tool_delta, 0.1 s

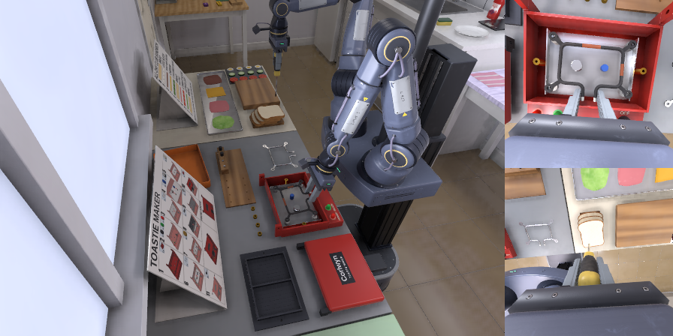R 96 581 1238, 0 100 0, -20 0 98, 29. L 196 821 732, -25 97 -5, -21 0 98, 31. Base. Camera 1691, -1 69 73, 100 1 0

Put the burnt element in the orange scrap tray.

R500500500500500500471 L501500496500500500469 B500500500
